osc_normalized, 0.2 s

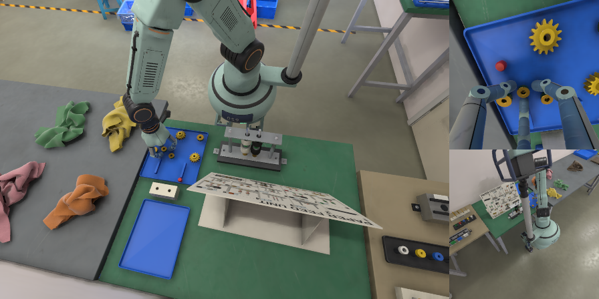R 289 -251 780, 0 0 -100, 67 74 0, 30, tips 0 -23 147, 20 12 147, -20 11 147. Base. Camera 626 71 1484, -47 -11 -88, -18 98 -3

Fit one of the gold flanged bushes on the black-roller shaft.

[0.002, -0.002, 0.000, 0.000, 0.000, 0.000, 0.73, 0.000, 0.016, 0.000, -0.016, -0.010, 0.000, 0.016, -0.006, 0.000, 0.000, 0.000, 0.000]
